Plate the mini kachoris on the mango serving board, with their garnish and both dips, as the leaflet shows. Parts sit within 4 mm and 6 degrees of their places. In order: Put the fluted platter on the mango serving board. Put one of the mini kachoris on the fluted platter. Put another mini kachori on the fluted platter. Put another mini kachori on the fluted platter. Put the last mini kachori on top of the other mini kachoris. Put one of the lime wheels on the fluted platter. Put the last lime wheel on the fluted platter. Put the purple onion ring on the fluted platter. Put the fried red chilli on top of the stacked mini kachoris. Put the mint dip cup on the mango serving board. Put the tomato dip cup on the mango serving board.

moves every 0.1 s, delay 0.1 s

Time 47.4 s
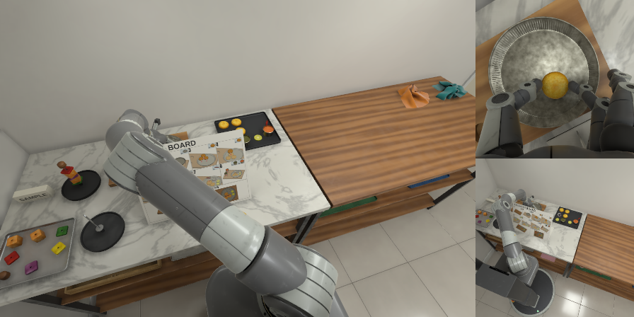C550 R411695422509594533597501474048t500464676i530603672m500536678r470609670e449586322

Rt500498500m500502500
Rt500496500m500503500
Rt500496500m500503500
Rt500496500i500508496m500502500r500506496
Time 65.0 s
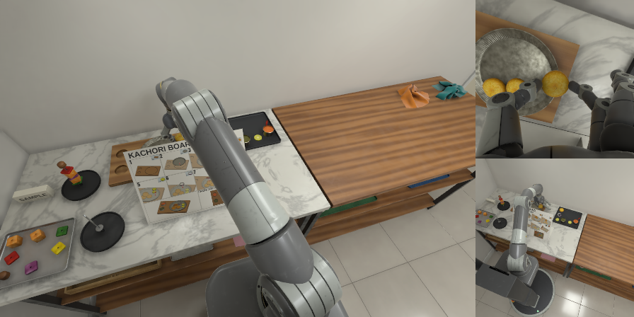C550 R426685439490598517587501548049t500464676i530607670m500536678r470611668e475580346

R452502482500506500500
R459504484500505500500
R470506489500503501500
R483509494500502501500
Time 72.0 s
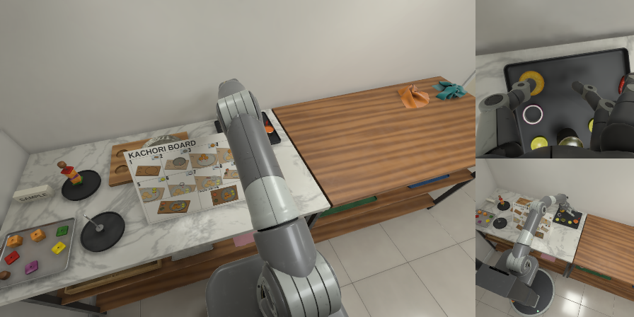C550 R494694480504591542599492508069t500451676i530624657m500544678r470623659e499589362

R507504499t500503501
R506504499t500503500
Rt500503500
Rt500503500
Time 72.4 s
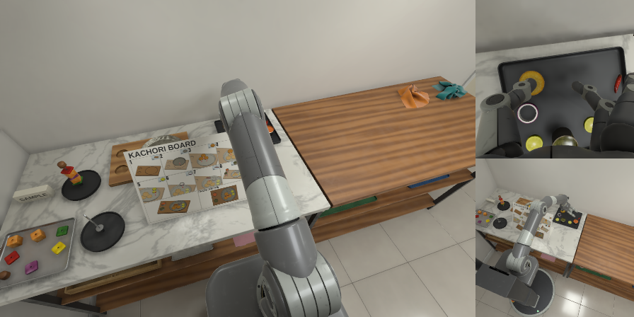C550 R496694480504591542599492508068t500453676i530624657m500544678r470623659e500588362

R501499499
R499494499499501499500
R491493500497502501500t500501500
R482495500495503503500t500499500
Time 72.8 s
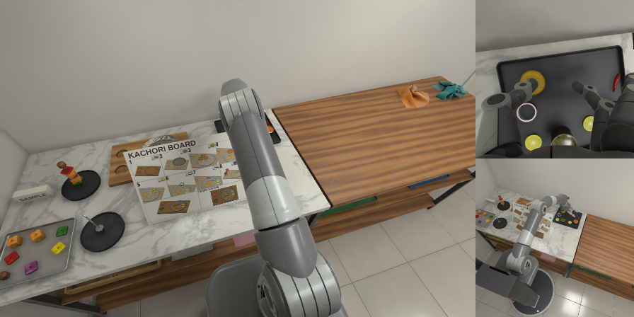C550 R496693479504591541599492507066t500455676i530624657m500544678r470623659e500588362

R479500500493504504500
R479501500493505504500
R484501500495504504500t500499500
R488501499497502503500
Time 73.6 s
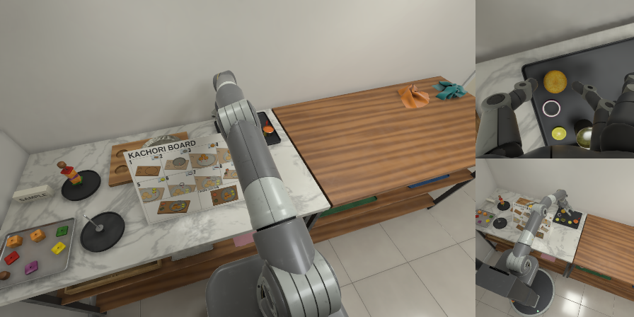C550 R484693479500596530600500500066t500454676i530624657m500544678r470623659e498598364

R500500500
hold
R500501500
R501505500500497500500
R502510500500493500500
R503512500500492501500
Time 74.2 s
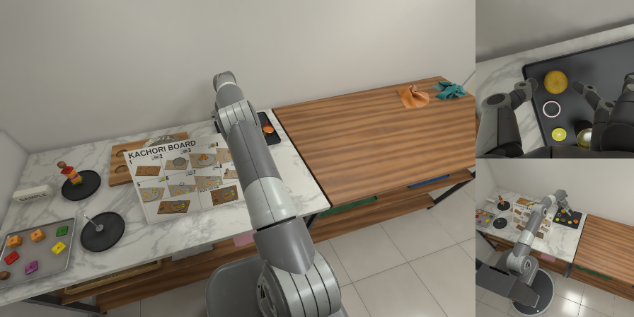C550 R484694479499596530600500502066t500454676i530624657m500544678r470623659e499598365

R503512500500492501500
R501510500500495500500
R501508500
R500505500
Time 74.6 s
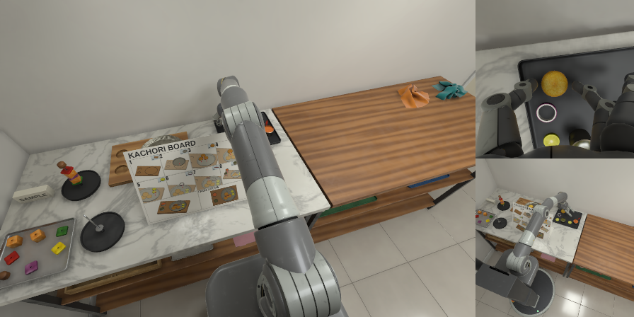C550 R485699479496596529599501512066t500454676i530624657m500544678r470623659e501601366

R501502500
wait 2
R500501500
hold
Rt500504500m500496501r500502498
Rt500505500
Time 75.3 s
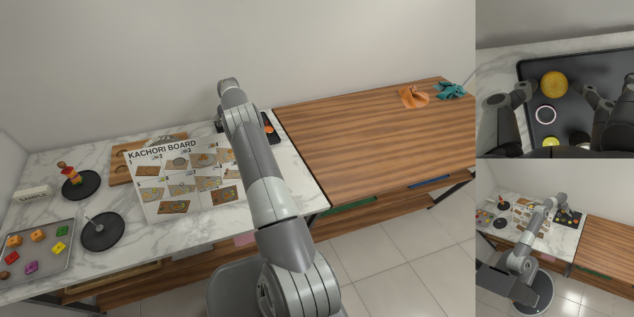C550 R485700479496595529599500512066t500454676i530624657m500544678r470623659e501601366

Rt500505500m500495500
Rt500505500m500495500
Rt500505500m500494500
Rt500506500m500495500
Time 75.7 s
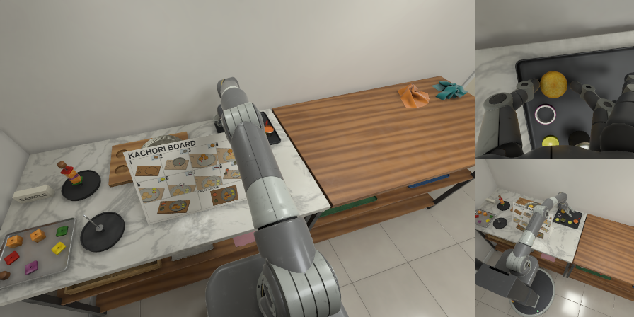C550 R485700479496595529599500512058t500459676i530624657m500540678r470622659e501601366

Rt500506500m500495500
Rt500506500m500495500
Rt500501500m500499500
Rt500503499i500499501m500494499r500502498
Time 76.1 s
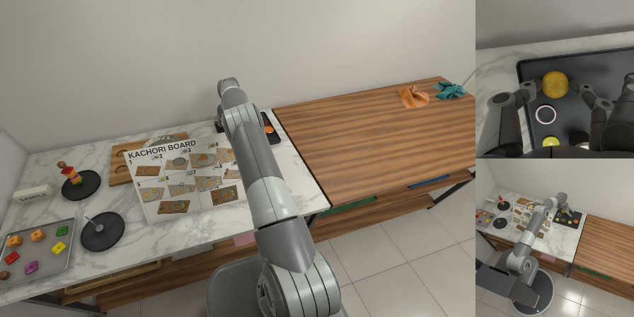C550 R485700479496595529599501512050t500464676i530624657m500537678r470622659e501601366

Rt500505498i500493506m500491498r500499501
R500500500r500497503
R500493500t500506499i500492506m500491498r500496503
R498485499i500493505r500496503
R490478493i500493505r500497503
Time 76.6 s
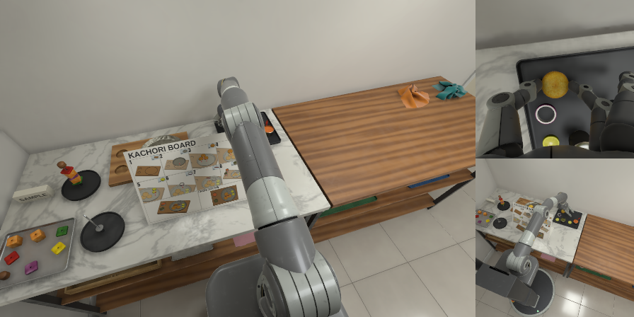C550 R485699478496596529599501512048t500464676i530617663m500536678r470618663e501600366

R480476486i500494504r500495503
R467479478500501499500i500495503r500497502
R458485470500502499500r500500499
R451490466500503499500
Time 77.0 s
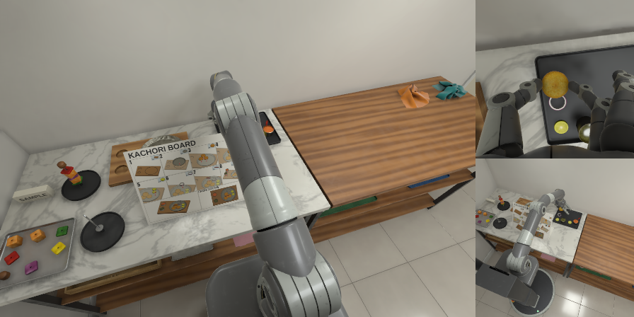C550 R477690473496595530599501512048t500465676i530610668m500536678r470610669e495589361

R448492464499503498500
R447494464499503498500
R446495464500503499500
R447495463500503499500
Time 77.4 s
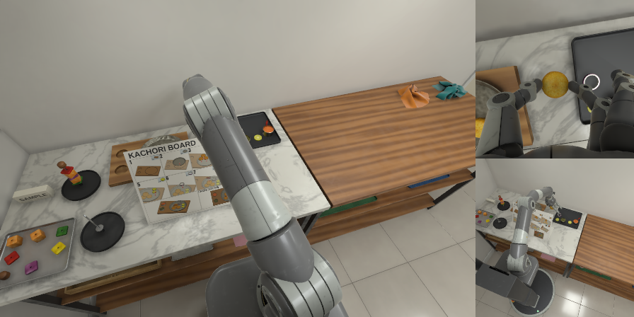C550 R454686457499595530600499507048t500465676i530608669m500536678r470610669e480580350

R447494463500503498500
R447494464499503498500
R447495464499503499500
R449496465500503499500e476504478
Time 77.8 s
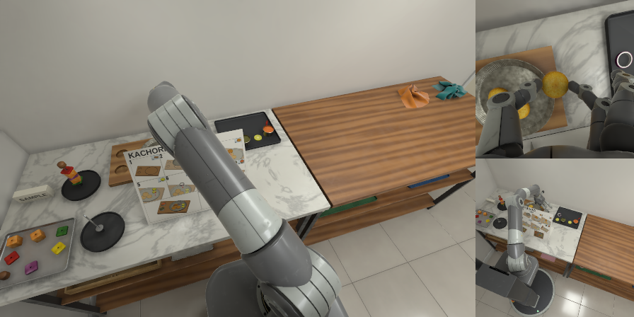C550 R431683441502595530600497502048t500465676i530608669m500536678r470610669e466578338

R452497467500502499500
R459499471500502499500
R466501477
R478505485
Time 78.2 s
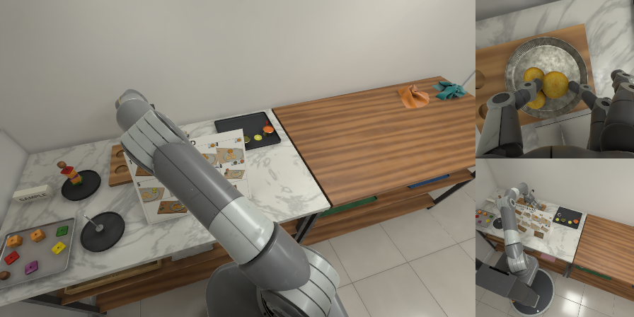C550 R410682426505595530600496498048t500465676i530608669m500536678r470610669e456580328

R488508492
R496508497
R499504499
hold
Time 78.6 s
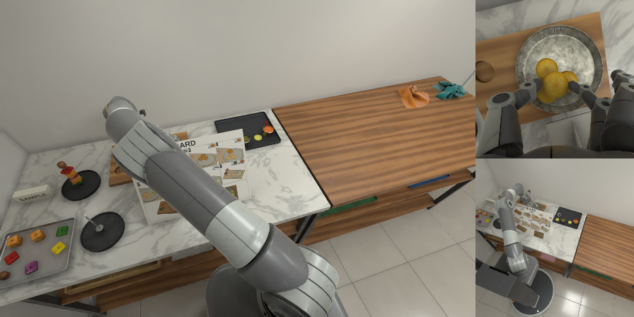C550 R403685422505595530600495498048t500465676i530608669m500536678r470610669e453584326

hold
hold
R500500500
R500501500
R500506500
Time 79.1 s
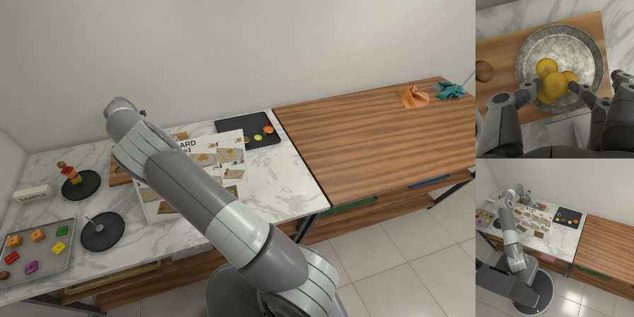C550 R403685422505595530600496498048t500465676i530608669m500536678r470610669e453583326

R501512501
R501512501
R501509500
R500505499
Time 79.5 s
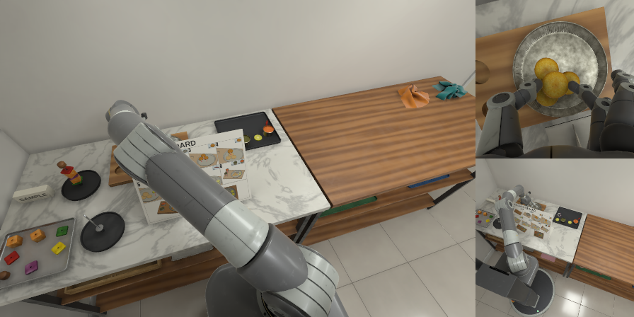C550 R403689422505595530600496498048t500465676i530608669m500536678r470610669e453586327

R500502500
hold
hold
hold
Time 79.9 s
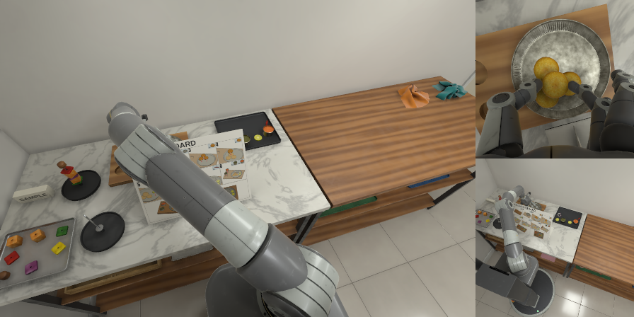C550 R403691422505595530600496498048t500465676i530608669m500536678r470610669e452586327

Rt500503499m500496499r500503498
Rt500501500m500499500r500501500
Rt500498500m500501500
Rt500497500m500503500
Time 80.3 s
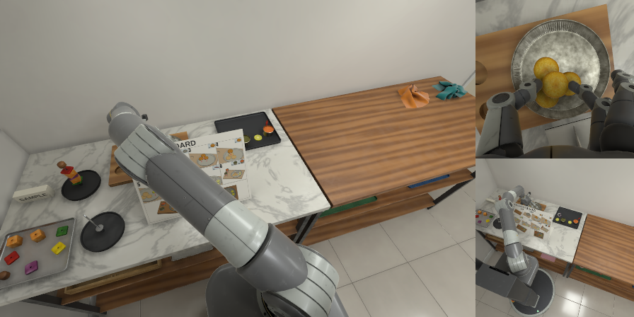C550 R403691422505595530600496498049t500464676i530608669m500537678r470610669e452586327

Rt500496500m500504500r500499501
Rt500496500m500504500r500497502
Rt500496500i500508495m500501500r500507495
Ri500511492r500511492
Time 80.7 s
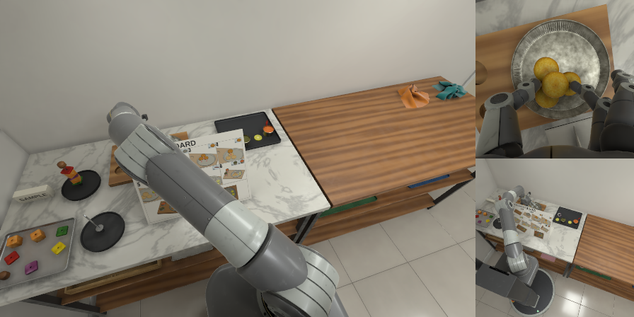C550 R403691422505595530600496498057t500460676i530608669m500540678r470609670e452586327

R500495500i500512491
R501486500i500509493r500506495
R508480502500501500500i500506495r500505496
R521480505r500505496
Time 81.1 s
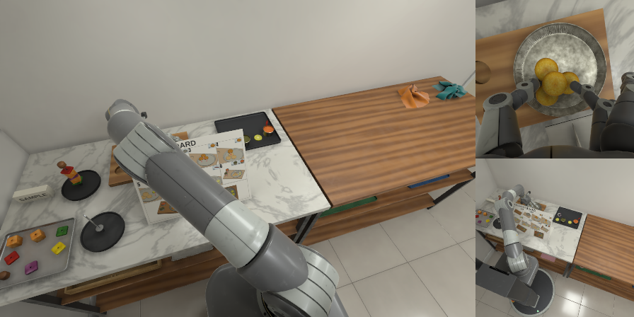C550 R404686422505595530600496498058t500458676i530622659m500540678r470618663e453585326

R535484510499502500500r500505496
R548491514498504500500i500501499r500504497
R556498516498505500500
R558502516498505501500
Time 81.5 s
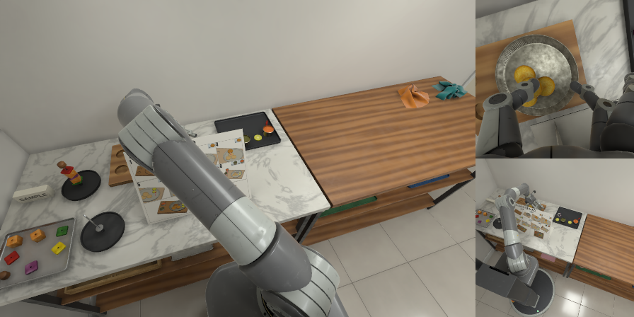C550 R421681427506596528600496494058t500458676i530624657m500540678r470624658e459576328

R559503516499505501500
R559503516499506501500
R559504516498506500500
R559504517498506500500
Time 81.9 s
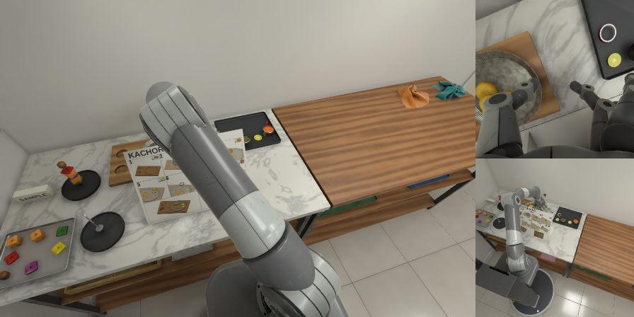C550 R447682434506596526599498485058t500458676i530624657m500540678r470624658e469569333

R559504517498507501500
R560503517499507501500
R560503517499506501500e529498519
R559504517499506501500e530500519
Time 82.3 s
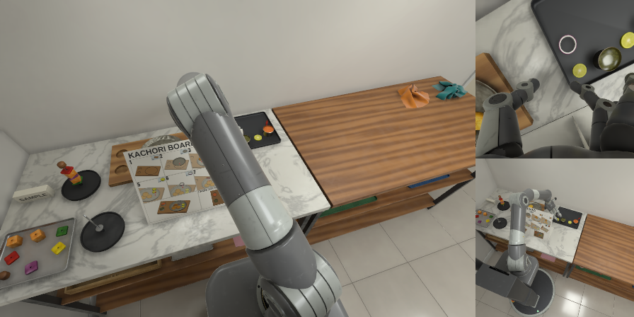C550 R473684442508597523597498476058t500458676i530624657m500540678r470624658e479567341

R559504517499506501500
R559504516498506501500
R558504516499506501500
R555505516499505501500
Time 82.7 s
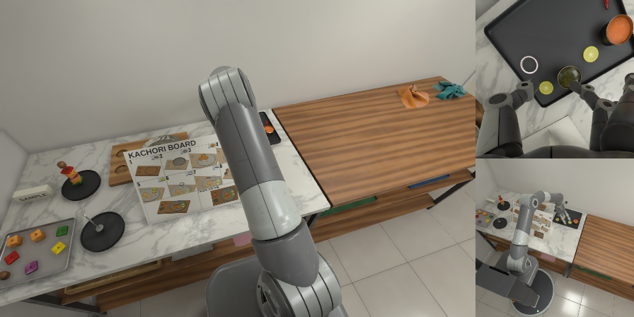C550 R500686449508598520594499467058t500458676i530624657m500540678r470624658e493568349

R549506513499504501500
R541506511500503500500
R530508508500502500500
R517510505
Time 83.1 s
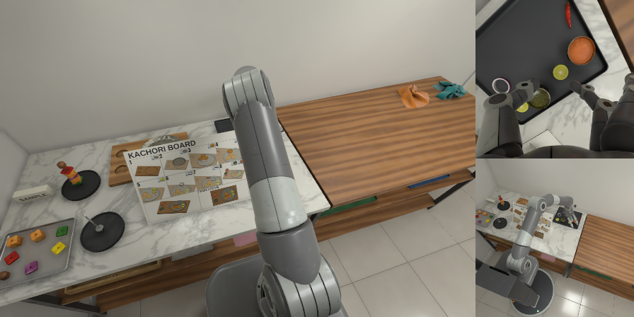C550 R520689455508598518592500462058t500458676i530624657m500540678r470624658e503572356

R508509503
R503506500
hold
R499500500
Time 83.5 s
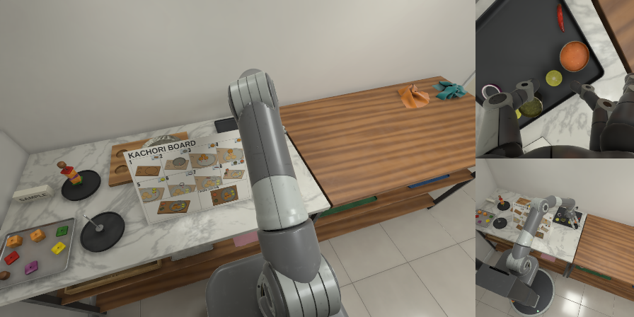C550 R524692456508598518592500461058t500458676i530624657m500540678r470624658e506575358

hold
R500500500500501500500
hold
hold
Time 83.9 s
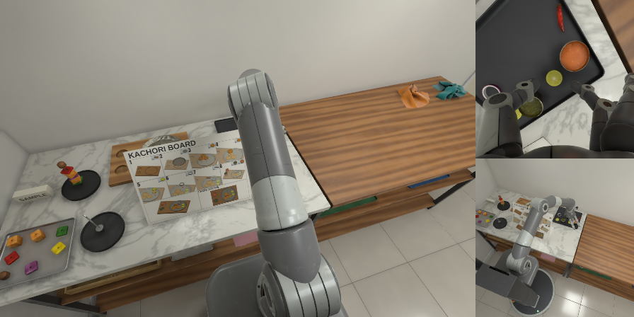C550 R523692456508598518592500461058t500458676i530624657m500540678r470624658e506575358

R500506501t500509500m500491500
R501511501t500512500m500488500
R501514501t500508500m500492500
R500513501t500509498i500498502m500488497r500499500
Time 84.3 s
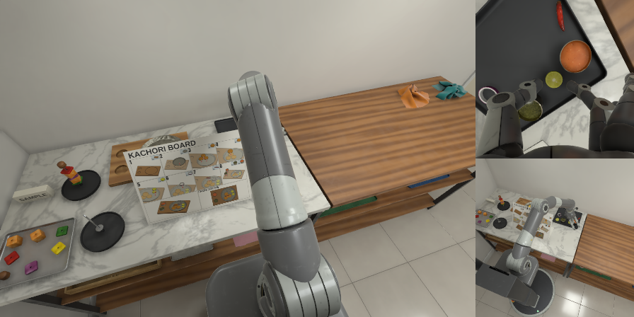C550 R524695456508598518592500461042t500466676i530624657m500531678r470624658e506577359

R500510500t500503500i500501500m500497500r500501499
R500506500t500509498i500498502m500487497r500500499
R500503499t500519494i500493506m500474490r500499501
R500502500t500504499i500499500m500495499r500503497
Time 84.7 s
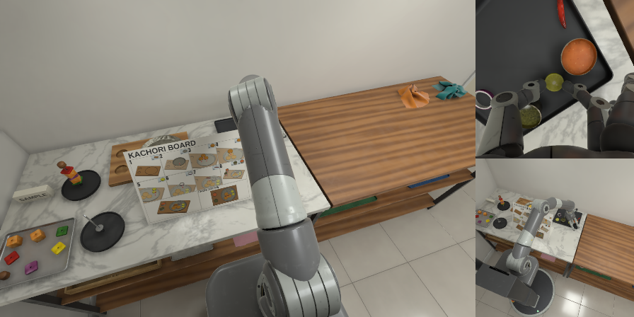C550 R524699456508598518592500461023t500474675i530623658m500520676r470620661e506580360

Rt500494502i500503497m500512504
Ri500505496
Rm500514504r500505496
R501502499t500497501m500511504
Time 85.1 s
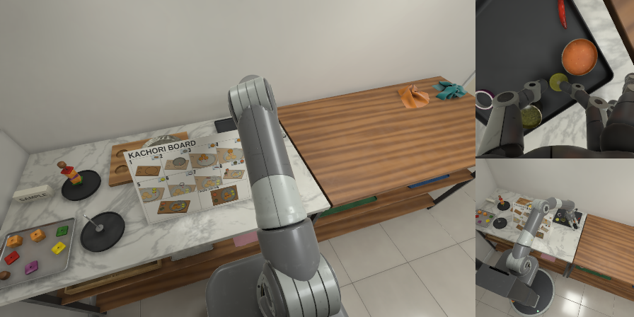C550 R523699457508598518592500461024t500473675i530625656m500520676r470620661e506580361

Rm500511503r500505496
Rt500501500m500509503r500502498
Rt500505500m500500502
hold
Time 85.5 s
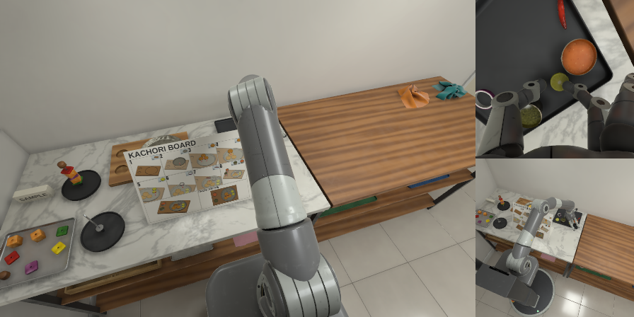C550 R524699457508598518592500461029t500472676i530625657m500525677r470623658e506580360

Rt500505500m500497501
Rt500505500m500497501
Rt500505500m500497501
Rt500505500m500497501
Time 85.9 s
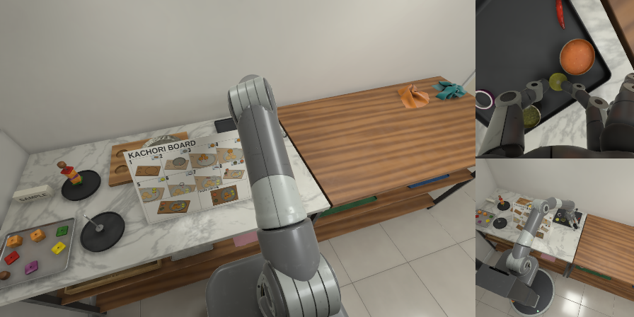C550 R524699456508598518592499461020t500478676i530625657m500521677r470622659e506580361

Rt500505500m500496500
Rt500505500m500496500
Rt500505500m500496500
Rt500505500m500496501
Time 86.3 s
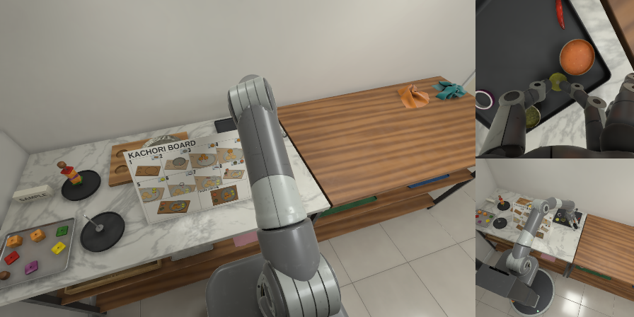C550 R524699456508598518592499461011t500484676i530625657m500518677r470622659e506580360

Rt500505500m500497501
Rt500505500m500497501
Rt500504500m500496501
Rt500499500
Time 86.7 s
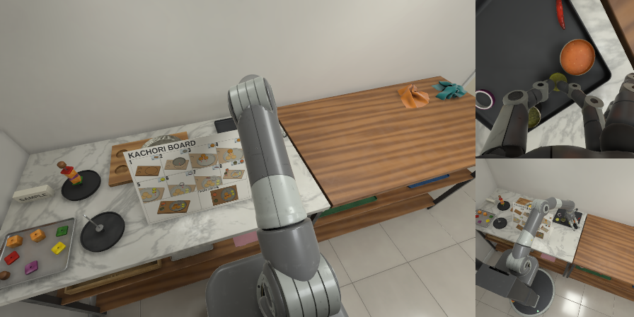C550 R524699456508598518592500461002t500489676i530625657m500514677r470622659e506580360

Rt500499500m500496501
Rm500496501
Rm500496501
Rt500504499i500499501m500497499r500502498
Rt500508498i500496503m500493497r500499501
Rt500510496i500492507m500490495r500495504
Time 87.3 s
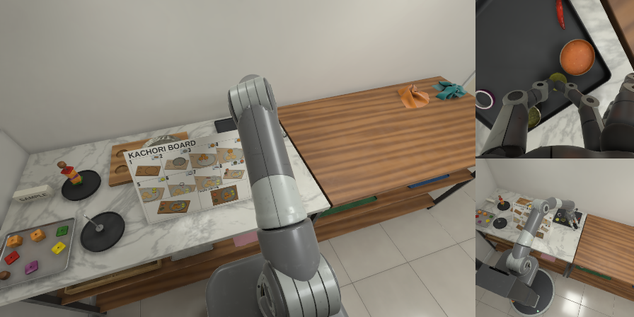C550 R524699456508598518592500461000t500488676i530625657m500508678r470622659e506580360

Ri500493506r500492506
Ri500492506r500491507
Ri500492506r500492506
Ri500492505r500492505
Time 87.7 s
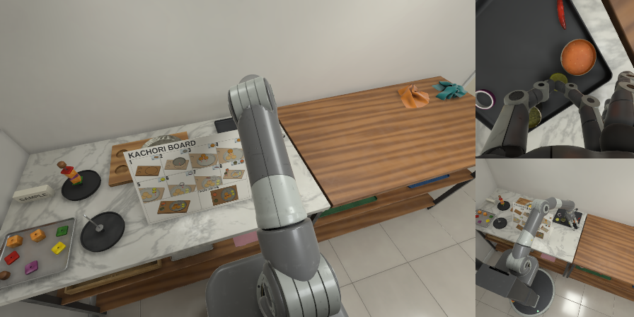C550 R524699456508598518592500461000t500490676i530616664m500508677r470614666e506580360

Ri500492505r500495503
Ri500492505r500496503
R500500500i500492505r500494503
Rr500496502
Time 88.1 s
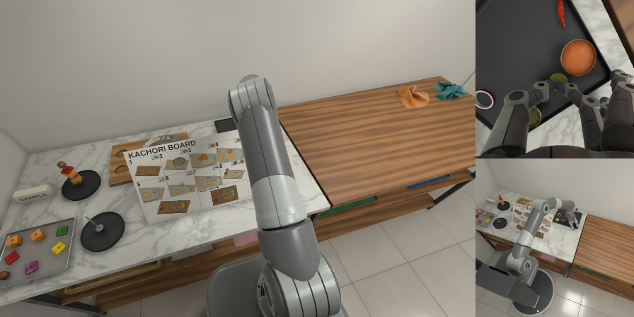C550 R524699456508598518592500461000t500490676i530606671m500508677r470607671e506580360

Rr500501499
hold
hold
Rt500506497i500501499m500492496r500506497
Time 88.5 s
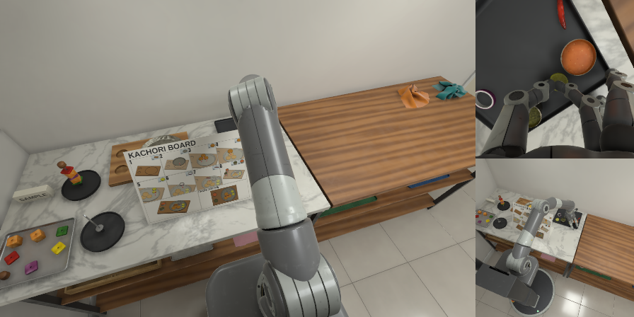C550 R524699456508598518592500461000t500490676i530601674m500508677r470601675e506580360

Rt500497499i500510494m500502499r500513491
Rt500486500i500519487m500513501r500518487
Rt500482500i500520486m500518501r500513490
Rm500516502r500509492
